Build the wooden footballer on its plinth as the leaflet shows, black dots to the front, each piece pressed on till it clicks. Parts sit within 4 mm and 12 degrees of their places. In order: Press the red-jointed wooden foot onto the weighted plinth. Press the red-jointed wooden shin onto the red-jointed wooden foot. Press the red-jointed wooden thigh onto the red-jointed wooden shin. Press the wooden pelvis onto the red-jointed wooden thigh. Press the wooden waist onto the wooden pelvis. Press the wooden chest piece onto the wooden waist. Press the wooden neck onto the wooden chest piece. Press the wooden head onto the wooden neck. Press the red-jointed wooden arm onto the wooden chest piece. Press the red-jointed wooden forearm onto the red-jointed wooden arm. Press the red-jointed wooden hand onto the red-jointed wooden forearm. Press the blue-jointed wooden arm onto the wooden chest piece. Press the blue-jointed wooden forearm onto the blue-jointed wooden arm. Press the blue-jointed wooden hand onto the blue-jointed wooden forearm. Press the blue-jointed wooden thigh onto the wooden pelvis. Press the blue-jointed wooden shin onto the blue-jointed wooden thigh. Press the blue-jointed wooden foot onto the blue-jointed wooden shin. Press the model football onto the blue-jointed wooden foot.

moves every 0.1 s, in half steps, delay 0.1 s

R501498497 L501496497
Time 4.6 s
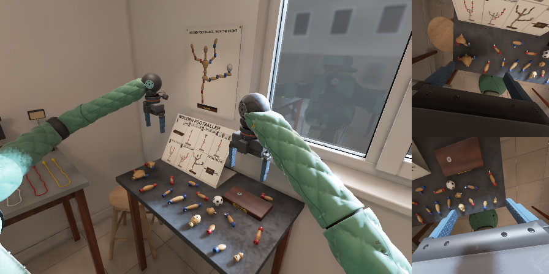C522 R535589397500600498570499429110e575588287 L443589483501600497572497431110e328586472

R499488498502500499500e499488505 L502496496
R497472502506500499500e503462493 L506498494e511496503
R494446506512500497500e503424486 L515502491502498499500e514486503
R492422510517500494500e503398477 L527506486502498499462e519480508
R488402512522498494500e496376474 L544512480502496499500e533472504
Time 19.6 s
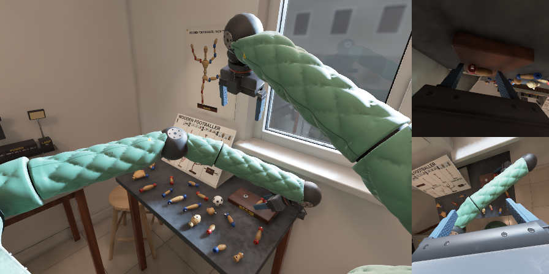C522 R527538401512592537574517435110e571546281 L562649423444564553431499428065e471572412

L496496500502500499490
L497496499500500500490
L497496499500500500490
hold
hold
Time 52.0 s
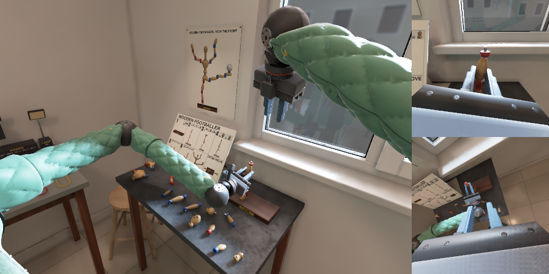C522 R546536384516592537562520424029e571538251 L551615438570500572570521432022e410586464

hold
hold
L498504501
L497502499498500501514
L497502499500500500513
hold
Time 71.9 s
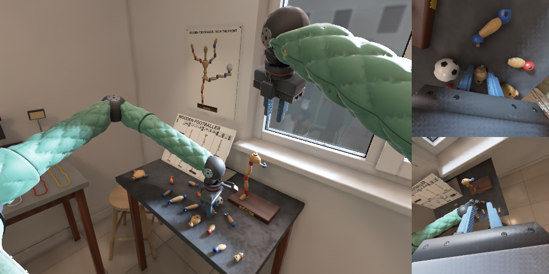C522 R546536384516592537562520424029e571538251 L511655413497600498453497412028e401557464

hold
hold
hold
L498490501
L498482501
L500472500501498497500
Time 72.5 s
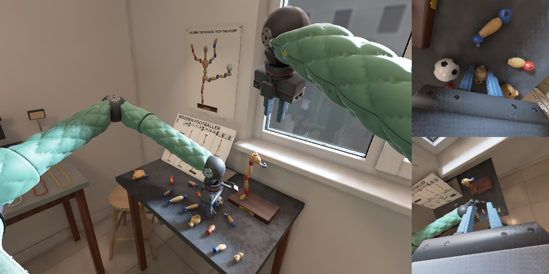C522 R547537384516592537562520424029e571538251 L511654413497600498453497412028e401557465

L503462501502494492500
L510454501502490485500e487486501
L515452502503486477500e482484501
L522448505506482471500
L524448509505482466500
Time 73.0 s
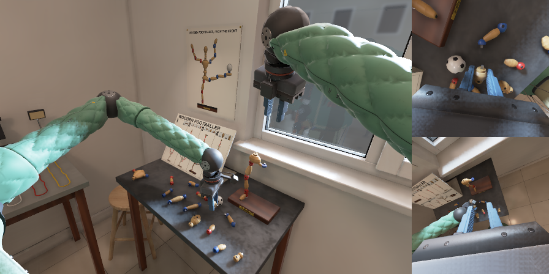C522 R546536384516592537562520425029e571538251 L514644414508600500459503409028e397552465

L525448511505480466500
L526450512505480466500
L529452513505480466500e487494501
L531450512505480466500
L531448512505480466500
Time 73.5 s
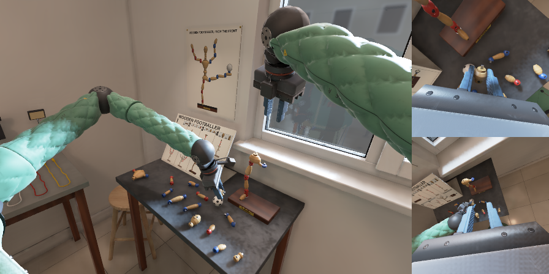C522 R546536384516592537562520424029e571538251 L521632416534594508478516404028e389548466

L529448513505480466500
L527450514505480466500
L527448514507480465500
L529448513505480466500e508514502
L529446513505480466500e513516502
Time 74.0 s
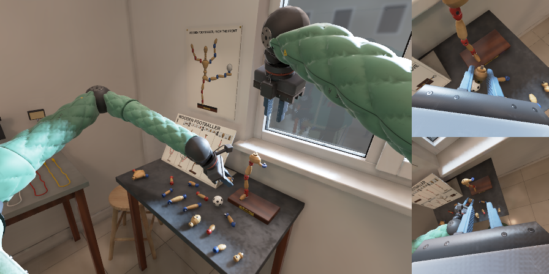C522 R546536384516592537562520424029e571538251 L530619420558579521503524403028e387549467

L529446513507478465500e518524503
L527448514507478465500e521528504
L528448516505480466500e524528502
L528444516505480466500e526526501
L527448514507480465500e533524497
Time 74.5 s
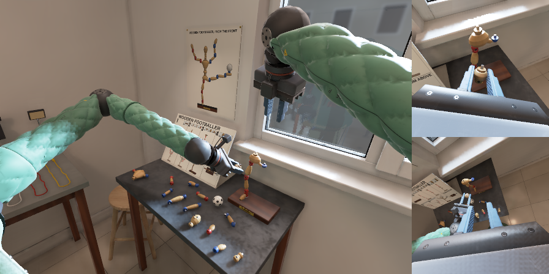C522 R547536384516592537562520424029e571538251 L539603425575554539531523408028e390552467

L529448513507480465500
L529448513507480465500
L525448515505478466500
L526452517505478466500e548524490
L526456517505480466500
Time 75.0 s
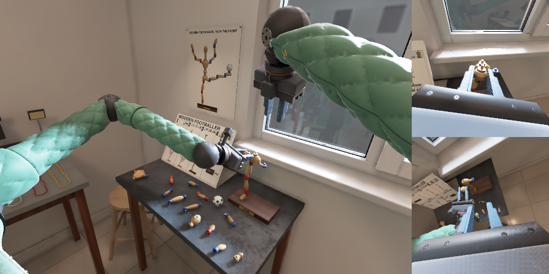C522 R547536384516592537562520424029e571538251 L547589429578527556554513417028e399558465

L526464517507482468500
L525472518507482473500
L519486516504486479500
L514502515502492485500e528522492
L506508510502496492500e519518496
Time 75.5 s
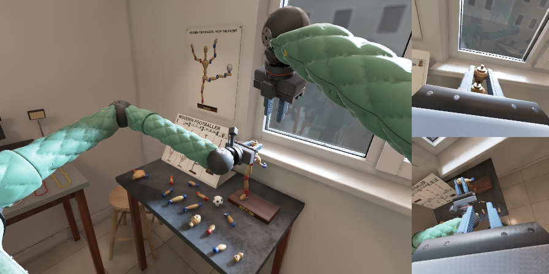C522 R547537384516592537562520424029e571538251 L554581434572505569569500428028e409563463

L501504506e512514497
L498502501
hold
hold
hold
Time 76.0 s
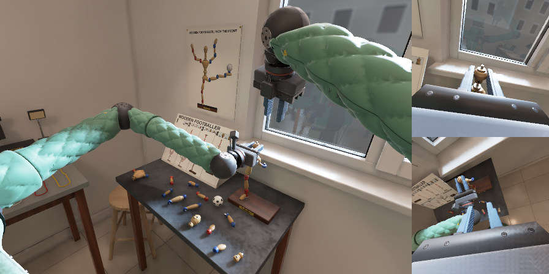C522 R547536384516592537562520424029e571538251 L556583435571502570570498429028e411565462

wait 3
L497500499
L497502499502500499500
L496502500
L496502500
L497504499
